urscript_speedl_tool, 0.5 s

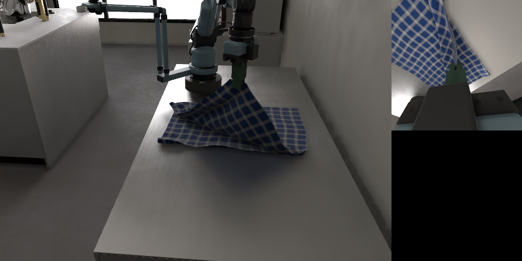R 118 341 871, 0 100 0, -62 -1 -78, 2. Camera 540, 0 49 87, 100 0 0

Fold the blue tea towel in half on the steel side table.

speedl(in_tool([0.005, -0.139, -0.048, 0.01, 0.01, 0.08]), a=5)
rq_move(255)
